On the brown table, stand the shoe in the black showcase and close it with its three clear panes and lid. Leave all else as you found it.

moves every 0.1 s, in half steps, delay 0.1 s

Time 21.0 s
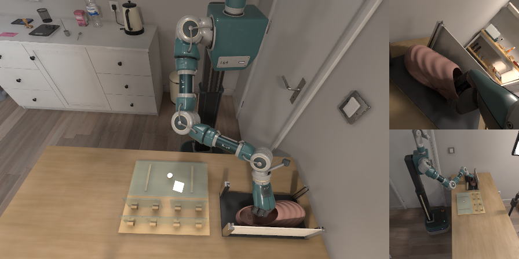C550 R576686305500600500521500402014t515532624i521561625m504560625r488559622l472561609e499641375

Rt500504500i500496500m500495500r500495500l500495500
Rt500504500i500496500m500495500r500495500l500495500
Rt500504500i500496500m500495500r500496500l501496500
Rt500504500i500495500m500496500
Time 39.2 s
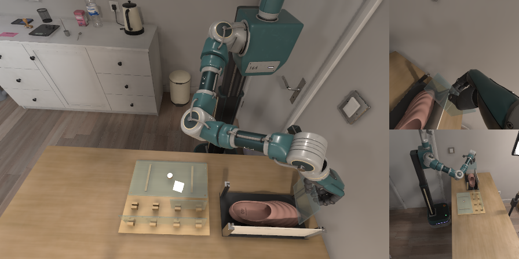C550 R599632300504599487600496499000t517541624i521555625m505552625r487549621l473549609e514616350

R577500501498482498500e564474483
R559502500e547478488
R543506501e535490494
R531514503498500500500
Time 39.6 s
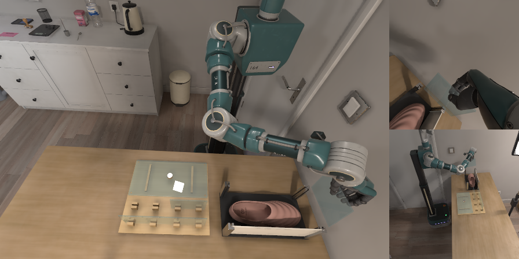C550 R617632299506599487599496513000t517541624i521555625m505552625r487549621l473549609e528611346

R518518501
R509520503
R503518504
hold
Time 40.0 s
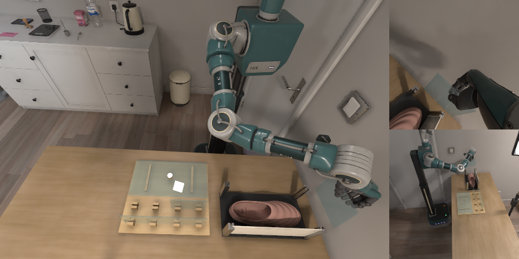C550 R621636299506599486599496514000t517541624i521555625m505552625r487549621l473549609e532612346

R500500502
hold
hold
hold
R499506504500496500500
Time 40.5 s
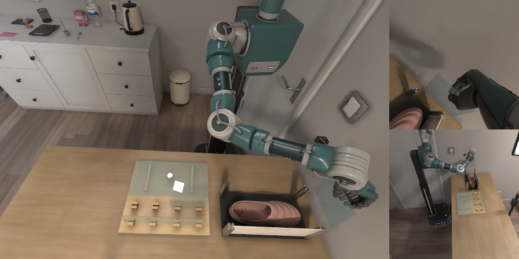C550 R621637299506599486599496513000t517541624i521555625m505552625r487549621l473549609e532613346

R497514507500492498500
R497520507502492498500
R497518507500492498500
R501514506
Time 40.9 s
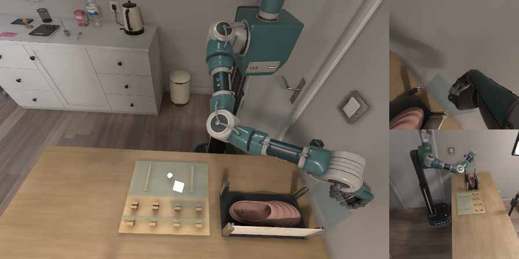C550 R620640299508599487598495518000t517541624i521555625m505552625r487549621l473549609e531614347

R501510506500498500500
R503510506
R501508506
R501506506
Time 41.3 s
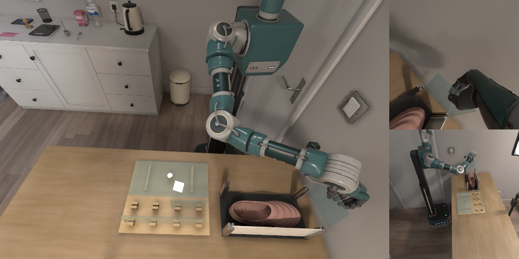C550 R620643300508599487598494520000t517541624i521555625m505552625r487549621l473549609e531615348

R501502508
R499500508
R499500506
R497500505
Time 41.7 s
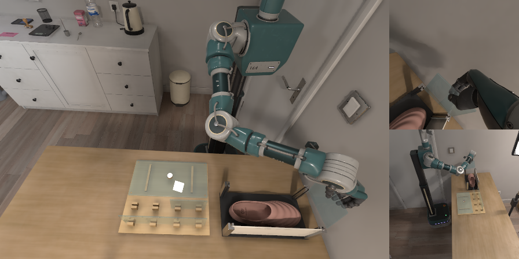C550 R620644301508599487598494520000t517541624i521555625m505552625r487549621l473549609e530616348

R497500505
R497500505
R496500503
R500502500504498499500
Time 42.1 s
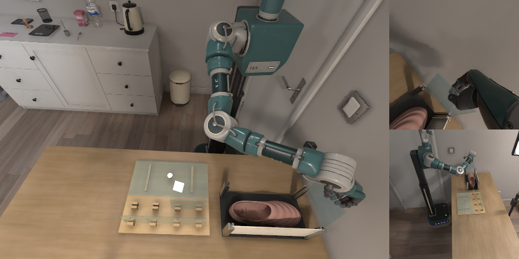C550 R619644301508599487598494520000t517541624i521555625m505552625r487549621l473549609e529617348

R504506497510496500500
R508506497512496500500
R508504497510498500500
R504502499506500501500
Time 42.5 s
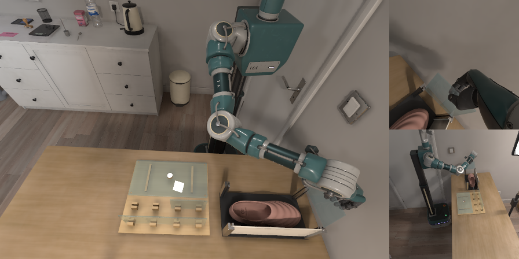C550 R619645300509599494597493522000t517541624i521555625m505552625r487549621l473549609e532616348

R500502500504504499500
R498500502502506500500
R498500502502506500500
R500500502502500500500
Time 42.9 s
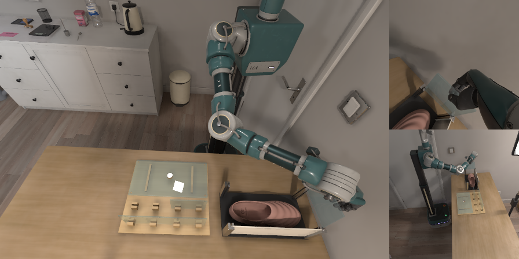C550 R619646300509600497598492519000t517541624i521555625m505552625r487549621l473549609e533616348

R504500501502496500500
R506500501502494500500
R506500501502494502500
R502500502502498502500
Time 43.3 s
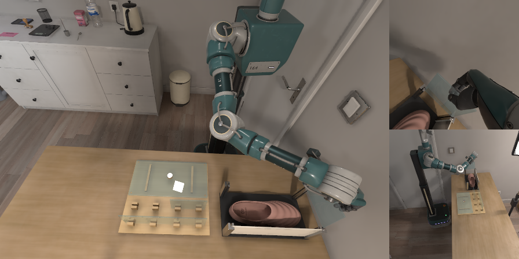C550 R620646300509600498597491521000t517541624i521555625m505552625r487549621l473549609e534615348

R498498502500504500500
R496500501500506500500
R496500501502506500500
R500504500502502500500
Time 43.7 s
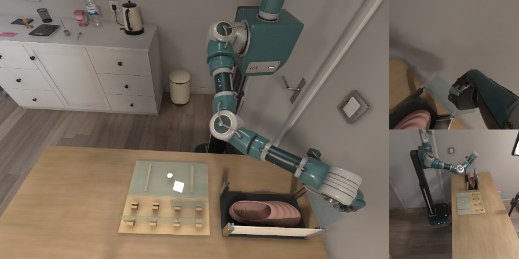C550 R619646299509600499598492519000t517541624i521555625m505552625r487549621l473549609e534615348

R502506500502498500500
R504504499
hold
hold
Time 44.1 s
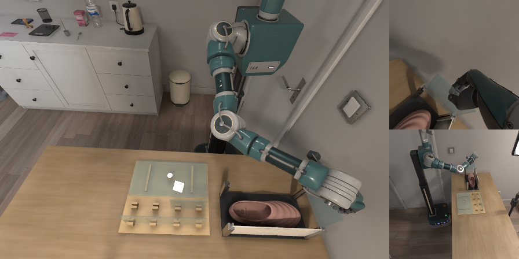C550 R619647299509600501598491519000t517541624i521555625m505552625r487549621l473549609e535615348

R501498504
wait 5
R501500504
hold
hold
hold
R502516500502500502500
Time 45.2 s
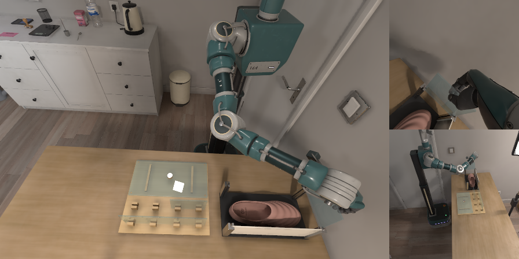C550 R619647299509600500598491519000t517541624i521555625m505552625r487549621l473549609e535615348

R504536497
R504556499502500502500
R502566502
R500570502
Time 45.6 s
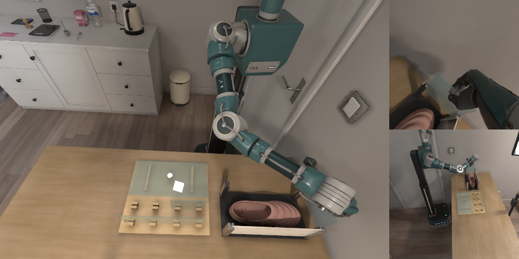C550 R619656298508600502598492519000t517541624i521555625m505552625r487549621l473549609e537617349

R501568504
R501556504
R501542504
R500530502
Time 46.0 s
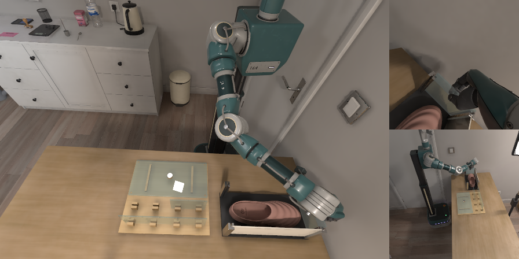C550 R619670298508600502598492519000t517541624i521555625m505552625r487549621l473549609e540621351

R501520504
R503510504
hold
hold
